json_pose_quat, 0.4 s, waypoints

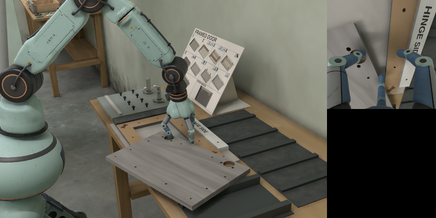R 462 -201 27, 12 6 -99, 88 -47 8, 80, tips 0 -48 147, 41 24 146, -42 24 147. Base. Camera -71 -1340 699, 34 84 -41, 92 -40 -5
{"arm": {"position": [0.462, -0.201, 0.027], "rotation": [0.004, 0.855, 0.514, 0.069], "gripper": 0.080, "thumb": [0.000, -0.048, 0.147], "index": [0.041, 0.024, 0.146], "middle": [-0.042, 0.024, 0.147]}, "base": [0.000, 0.000, 0.000]}

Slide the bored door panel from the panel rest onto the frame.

{"arm": {"position": [0.471, -0.196, 0.026], "rotation": [0.001, 0.870, 0.488, 0.072], "gripper": 0.077, "thumb": [0.000, -0.040, 0.146], "middle": [-0.049, 0.014, 0.146]}}
